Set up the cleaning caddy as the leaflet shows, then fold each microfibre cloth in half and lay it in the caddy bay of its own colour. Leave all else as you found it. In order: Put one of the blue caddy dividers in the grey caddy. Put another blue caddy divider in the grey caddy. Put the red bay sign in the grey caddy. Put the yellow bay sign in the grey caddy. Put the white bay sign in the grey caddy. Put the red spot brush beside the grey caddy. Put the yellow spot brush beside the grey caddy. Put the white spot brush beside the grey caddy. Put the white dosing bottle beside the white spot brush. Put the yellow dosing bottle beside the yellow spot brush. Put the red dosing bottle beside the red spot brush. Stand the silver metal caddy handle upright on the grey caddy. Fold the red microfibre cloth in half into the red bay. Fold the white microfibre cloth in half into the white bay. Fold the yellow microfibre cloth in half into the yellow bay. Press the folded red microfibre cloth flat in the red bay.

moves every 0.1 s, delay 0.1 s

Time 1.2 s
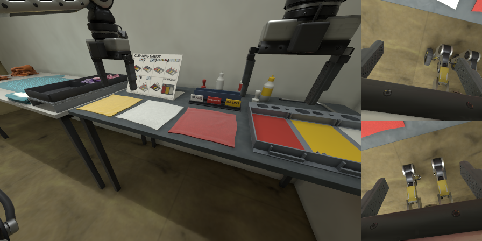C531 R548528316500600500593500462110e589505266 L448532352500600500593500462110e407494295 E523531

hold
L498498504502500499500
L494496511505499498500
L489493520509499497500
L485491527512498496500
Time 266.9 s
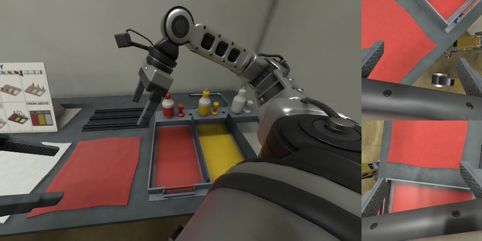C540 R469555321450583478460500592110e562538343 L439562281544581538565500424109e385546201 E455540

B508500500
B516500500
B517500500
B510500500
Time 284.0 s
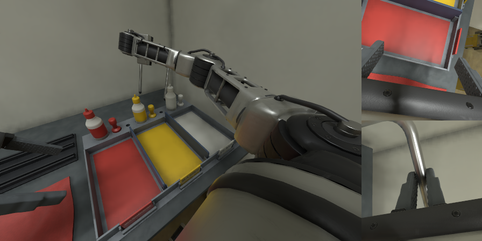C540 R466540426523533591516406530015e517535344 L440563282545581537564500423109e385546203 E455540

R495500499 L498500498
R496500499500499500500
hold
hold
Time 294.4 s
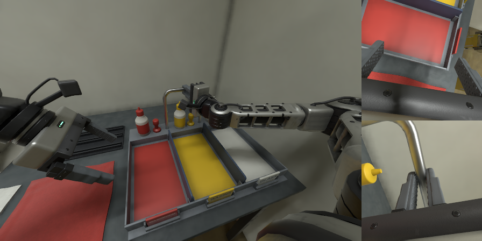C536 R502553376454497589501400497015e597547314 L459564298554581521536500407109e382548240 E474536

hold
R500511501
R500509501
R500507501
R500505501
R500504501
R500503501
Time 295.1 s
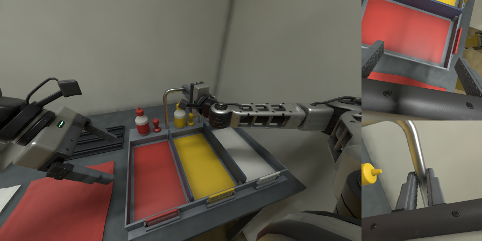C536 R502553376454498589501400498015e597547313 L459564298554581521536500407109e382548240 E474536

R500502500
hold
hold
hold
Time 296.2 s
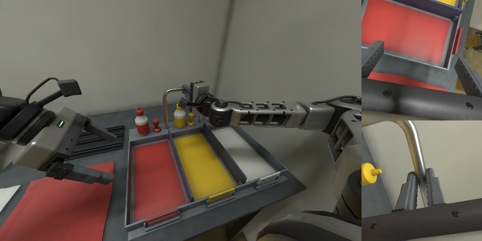C536 R502553376454500589500400500015e597546313 L459564298554581521536500407109e382548240 E474536

R499497500
hold
hold
hold
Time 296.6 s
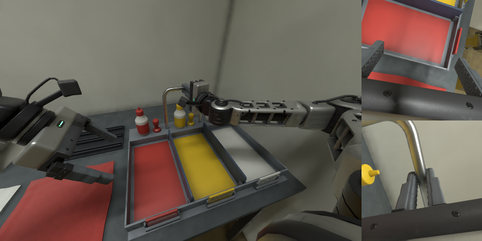C536 R501552376454500589500400500015e597546313 L459564298554581521536500407109e382548240 E474536

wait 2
R500502500
R500503501
R500504500
R500504499
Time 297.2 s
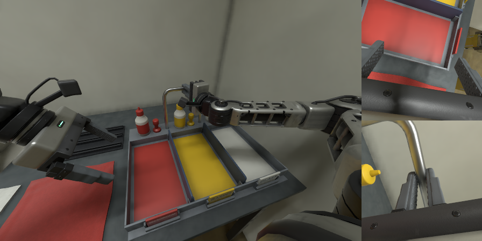C536 R501552376454500589500400500015e597546313 L459564298554581521536500407109e382548240 E474536

R500504499
R500505500
R500506501499500499500
R500508501
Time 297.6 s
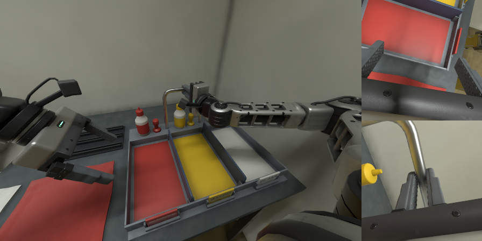C536 R501553376454499589500400499015e597547313 L459564298554581521536500407109e382548240 E474536

R500509501498500499500
R500510501
R500511501497500498500
R500512500
R500513500
R500515501496500498500
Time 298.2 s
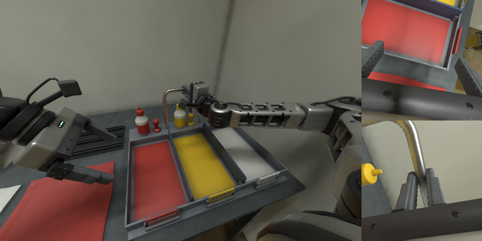C536 R502553376454498589500400498015e597547314 L459564298554581521536500407109e382548240 E474536

R500516501
R500518501
R500519500495500497500
R500521501
R500522501
R500523501494500497500
hold
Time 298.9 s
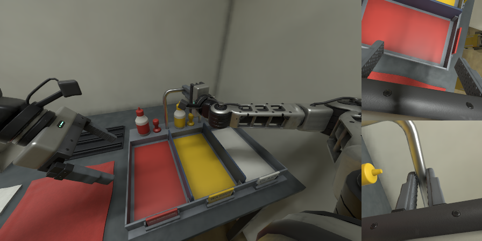C536 R502553376454498589500400498015e597547314 L459564298554581521536500407109e382548241 E474536

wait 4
R500520501
R500517501495500498500
R500513502
R500510502496500498500
R500506501497500499500
R500503500499500499500
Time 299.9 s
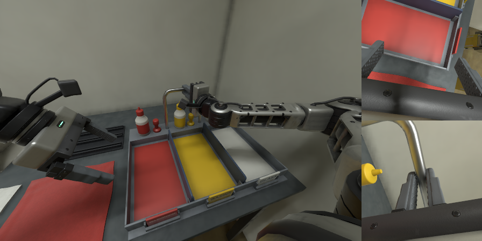C536 R502553376454499589500400499015e597547313 L459564298554581521536500407109e382548240 E474536

R500502500
hold
hold
R500502500499500499514
R500502500499500499507
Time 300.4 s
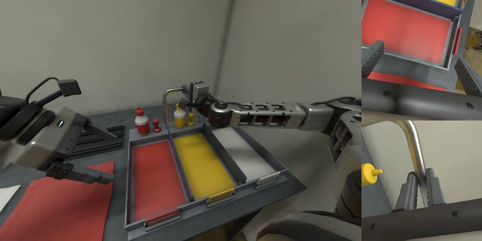C536 R502553376454499589500400499015e597547313 L459564298554581521536500407109e382548240 E474536

hold
hold
R501500500500500500516
hold
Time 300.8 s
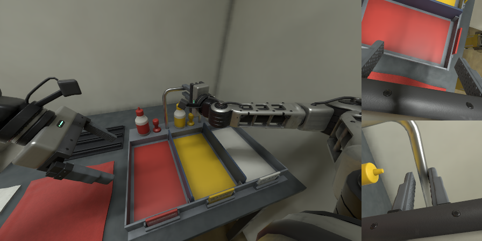C536 R501553376454500589499400500022e597547313 L459564298554581521536500407109e382548240 E474536

hold
hold
R501500496
R505500490
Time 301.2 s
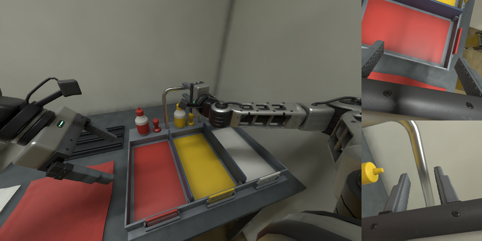C536 R502553376454500589499400500038e598547313 L459564298554581521536500407109e382548240 E474536

R506500489
R503500495500500500505
R500500499
hold
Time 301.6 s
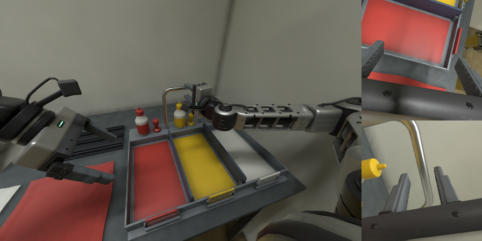C536 R503553373454500589499400500043e600546311 L459564298554581521536500407109e382548240 E474536

R500500500500500500497
hold
hold
R503501492 L498502499499498501500
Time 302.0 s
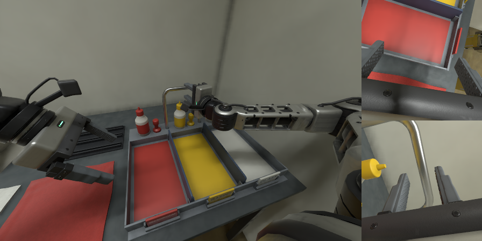C536 R503553373454500589499400500040e599546311 L459564298554581521536500407109e382548240 E474536

R506501485499501501500 L496504498498495501494
R502503485495505503500 L495507497497492502500
R495504490491509506500e484502515 L493509496495491503495
R490506493488511507500 L491509496495490504500
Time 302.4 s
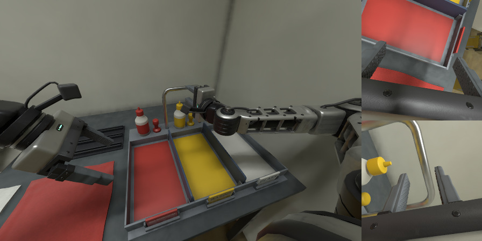C536 R504554368458503591503400505040e600547311 L457566297550583523544498410098e381548239 E474536

R489507493488512507500 L491508496495489503496
R490508492488512507500 L492509497495489503500
R490507492488512507500 L493509497495489504496
R490506491488512507500 L493509497495490504500
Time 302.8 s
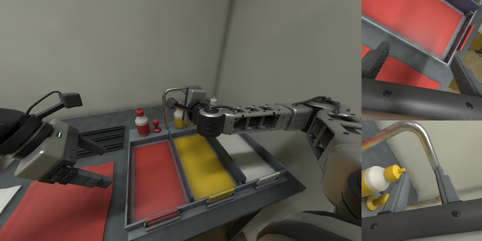C536 R500557364473516595515403521040e588550320 L454571296542587523558494419090e380547237 E474536

R490506489488512507500 L492509497495490503495
R490507489488512507500e464504515 L491510497495489503500
R490507490488512507504 L491510496495489503496
R490507490488512507500 L492510496495490503500
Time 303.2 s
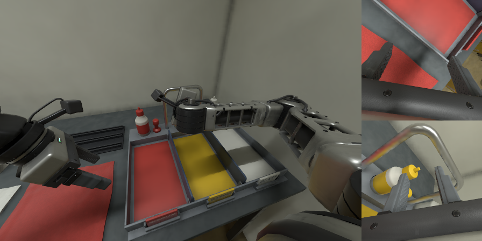C536 R496560360488531594530411534040e573552327 L450574294534591523571491430081e380546236 E474536

R489507490488512507497e466501508 L493509496495490504495
R488508490488512507500e472475510 L493510495495489504500
R489508490488512507500e476457509 L492510495495489503496
R489507491488512507500e478462506 L490510495495490503500
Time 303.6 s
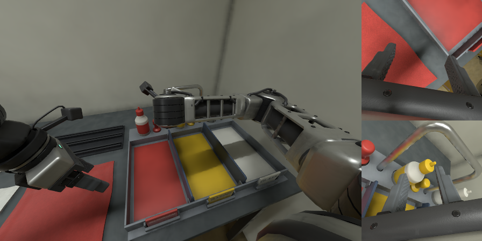C536 R492562356498545589544420541041e559549331 L447577292527594521580490441076e380546236 E474536

R486509492487512507500e476476504 L491510496495490503495
R483510492487512507500e474486502 L491509496495489504500e500500501
R480511491488512507500e473493500 L491508495495489504496e500498500
R479512492488512507504e473498499 L492508495495490503500
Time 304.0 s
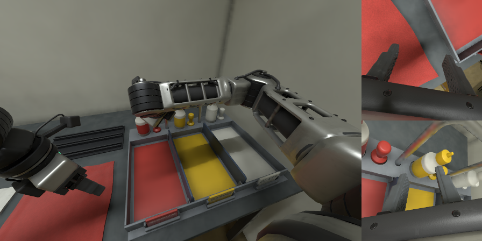C536 R485567352510563577561435545041e549537332 L443582290518597517590491457063e380545235 E474536

R478511492488512507500e475497498 L492509496495490503495e499499499
R477511491488511507500e477497498 L491509496495490503500e500501501
R477510491488511508500e479495497 L491508496496489503496
R477510492488512508500e479494496 L492508495495489504500
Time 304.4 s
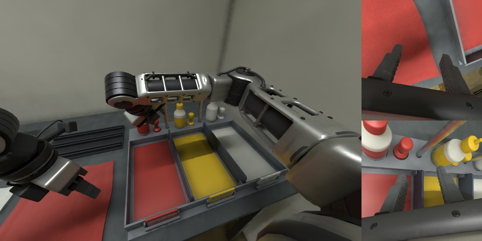C536 R475571348515577562575450543045e538535332 L439585288512599512596492472054e380545235 E474536

R477509493488512507500e481494496 L492508495495490504496
R477510492488511507500e482495496 L492509495495490503500
R477511491488511508503e483495495 L492509495495489503495e501502500
R477512490488511507500e482497494 L493510495495489503500
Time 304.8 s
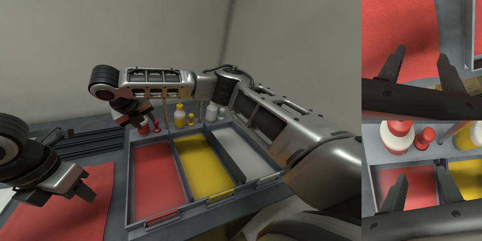C536 R467576345516587547585464538045e529534330 L436590286506600507599495486050e380546235 E474536

R476510491488512507496e482498494 L493508496495490503500
R474510490488512508500e482503494 L494504496497493503500
R473513489488512508500e481508493 L496504497498495502500
R469518488488511507500
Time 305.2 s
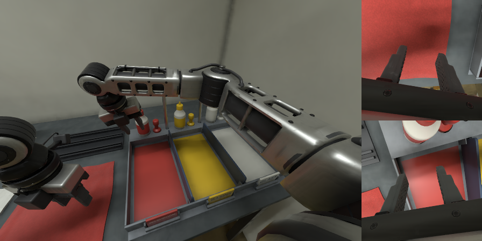C536 R455581340512596525595482525044e521532327 L433592284500600501600500501045e380546236 E474536

R464519487489511507500 L499500500500499500503
R462521486489512508500 L500499500
R463522488489511507500 L500500500500500500497
R472518492491508505500
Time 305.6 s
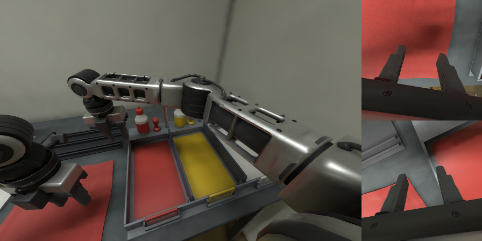C536 R440588334505600506599495509044e510538322 L433592284500600500600500503048e380546236 E474536

R481512495495505504500
R490505499498503503500
R497501500
R500500500
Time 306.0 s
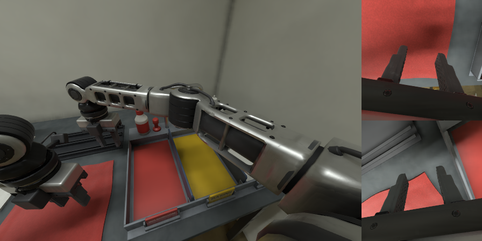C536 R432592332500600499600500502044e502541317 L433592284500600500600500503044e380546236 E474536

hold
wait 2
B500500505
B500500518
B500500535
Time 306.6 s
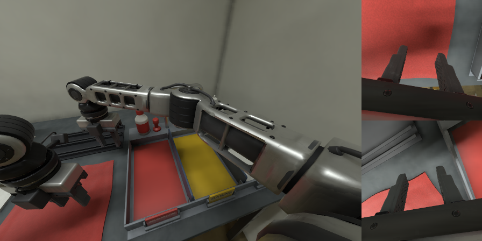C536 R433592332500600499600500503044e502542317 L433592284500600500600500503044e380546236 E474536

R498500499 L499500499 B500500551
B500500560
B500500562
B500500556
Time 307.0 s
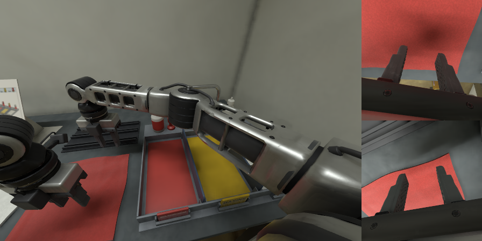C536 R432592332500600499600500503044e502542317 L433592284500600500600500503044e380546235 E474536

B500500544
B500500527
hold
R502500501 L501500501
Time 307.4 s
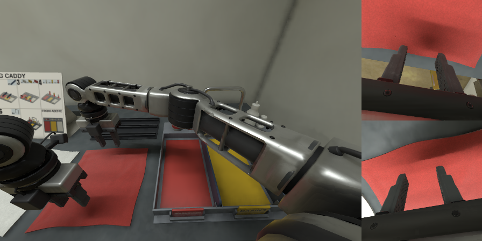C536 R432592332500600499600500503044e502542317 L433592284500600500600500503044e380546235 E474536

hold
hold
hold
R500500500 E503505
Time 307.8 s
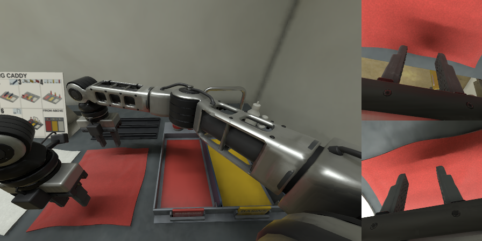C536 R433592332500600499600500503044e503542317 L433592284500600500600500503044e380546236 E474536

E510523
E520545
E525557
E521548
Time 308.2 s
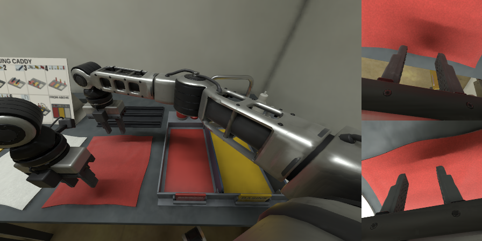C540 R436591335500600499600500499044e506540317 L435590287500600500600500500044e380545240 E476540

hold
hold
hold
hold
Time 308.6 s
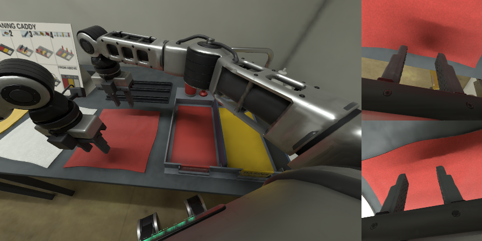C550 R444588341500600499600500492044e512537318 L439587292500600500600500492044e381542250 E480550

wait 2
R499510502501500500500 L502509500
R498520503 L503519500
R499524503 L503524499
R501521502 L502522499
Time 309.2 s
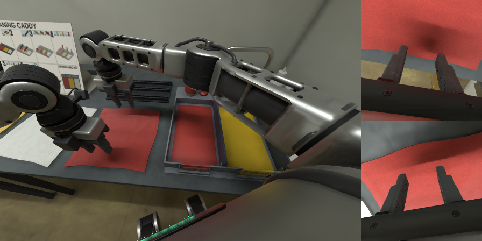C550 R444592341500600500600500492044e511539317 L440591293500600500600500492044e381544250 E480550

R501518501 L501518499
R501514501 L500515499
R500510500 L499510499
R500506500 L499506500
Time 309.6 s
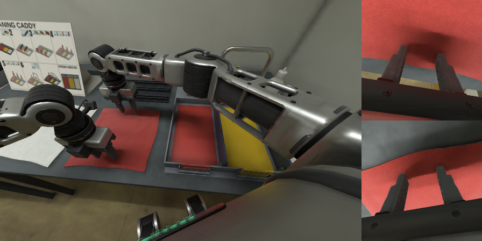C550 R444600342500600500600500492044e511543316 L440599292500600500600500492044e382548250 E480550

hold
R500501500 L500501500
hold
hold
L500501500
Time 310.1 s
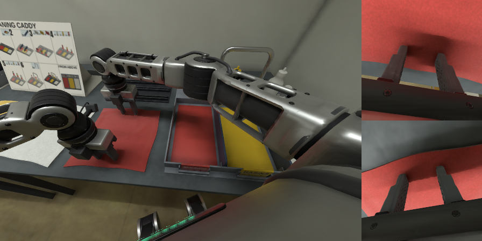C550 R444601342500600500600500492044e511544316 L440601292500600500600500492044e382548249 E480550

R500502500 L500502500
R500503500 L500503500
R500504500 L500503500
R500504500 L500503500
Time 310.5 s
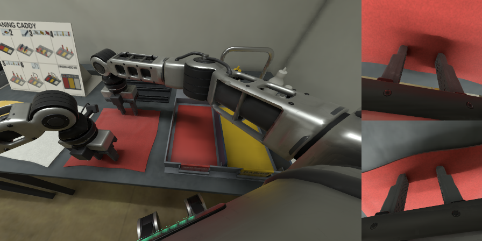C550 R444602342500600500600500492044e511544316 L440602292500600500600500492044e382549249 E480550

R500504500 L500504500
R500504500500500500493 L500503500500500500493
L500503500
hold
